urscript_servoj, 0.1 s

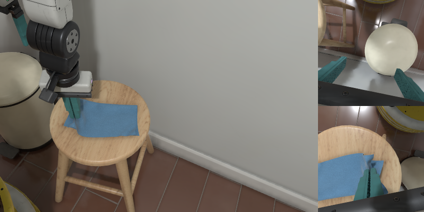R joints 4 81 -11 104 -12 -5 -20, 481 -202 503, 0 0 -100, -44 90 0, 2. L joints -10 75 -7 91 -8 15 16, 591 75 578, 0 0 -100, 0 100 0, 110. Camera 175 -505 1114, 57 14 -81, 38 -92 11
servoj([0.0662, 1.4075, -0.1844, 1.8092, -0.2008, -0.0909, -0.3472]) # right
rq_move(250) # right
servoj([-0.1732, 1.3129, -0.1291, 1.5937, -0.1369, 0.2592, 0.2711]) # left
rq_move(0) # left

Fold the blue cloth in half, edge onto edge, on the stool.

servoj([0.0525, 1.4295, -0.1856, 1.8022, -0.1917, -0.1038, -0.3393]) # right
rq_move(254) # right
